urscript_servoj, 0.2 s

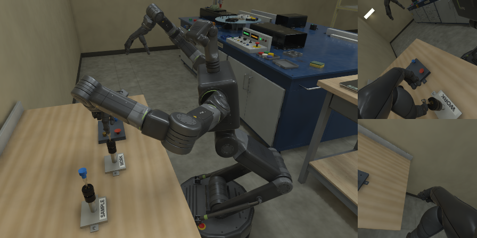R joints 133 51 -74 105 -88 104 -126, 451 -221 1154, 0 0 -100, 100 0 0, 96, tips 15 -12 123, 21 106 124, 4 106 125, -13 107 122, -28 104 102. L joints 138 67 -109 86 136 -88 -58, 460 338 1034, 0 -1 -100, -15 99 -1, 44, tips 18 -17 124, 24 -76 125, 5 -76 125, -10 -41 62, -21 -40 57. Torso joints 180. Camera 147 1084 1525, 5 -85 -52, -100 -6 -1
servoj([2.3259, 0.8849, -1.2857, 1.8376, -1.5417, 1.8135, -2.1913]) # right
rq_move(0) # right
set_thumb([0.015, -0.012, 0.123]) # right
set_index([0.021, 0.106, 0.124]) # right
set_middle([0.004, 0.106, 0.125]) # right
set_ring([-0.013, 0.107, 0.122]) # right
set_little([-0.028, 0.104, 0.102]) # right
servoj([2.4053, 1.1639, -1.9088, 1.4947, 2.3765, -1.5332, -1.0177]) # left
rq_move(139) # left
set_thumb([0.018, -0.017, 0.124]) # left
set_index([0.024, -0.076, 0.125]) # left
set_middle([0.005, -0.076, 0.125]) # left
set_ring([-0.010, -0.041, 0.062]) # left
set_little([-0.021, -0.040, 0.057]) # left
set_torso([0.180])

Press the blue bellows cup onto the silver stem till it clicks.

servoj([2.3240, 0.8854, -1.2864, 1.8385, -1.5425, 1.8122, -2.1911]) # right
servoj([2.4536, 1.1114, -1.9642, 1.6027, 2.3434, -1.3461, -0.7876]) # left
rq_move(113) # left
set_thumb([0.016, -0.013, 0.124]) # left
set_index([0.024, -0.080, 0.125]) # left
set_middle([0.006, -0.079, 0.125]) # left
set_ring([-0.010, -0.040, 0.065]) # left
set_little([-0.021, -0.040, 0.058]) # left
